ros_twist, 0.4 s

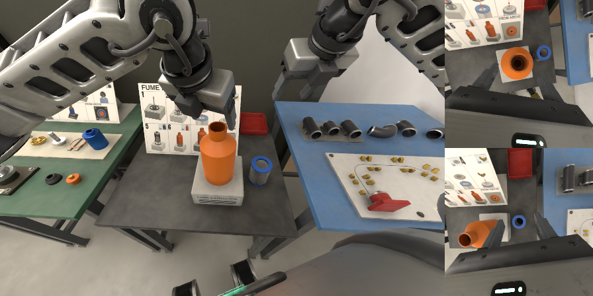R 396 -286 349, 42 -8 -91, -18 -98 0, 63. L 385 -85 327, 31 -29 -91, -67 -74 0, 82. Base. Head -17 47. Camera 116 -24 522, 66 -20 -73, -30 -95 0

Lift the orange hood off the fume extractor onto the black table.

right_twist: {linear: {x: 0.000, y: 0.000, z: 0.000}, angular: {x: 0.00, y: 0.00, z: 0.00}}
right_gripper: {position: 0.063}
left_twist: {linear: {x: 0.014, y: -0.012, z: -0.045}, angular: {x: 0.00, y: 0.00, z: 0.00}}
left_gripper: {position: 0.082}
cmd_vel: {linear: {x: 0.000, y: 0.000}, angular: {z: 0.000}}
head: {pan: 0.00, tilt: 0.00}
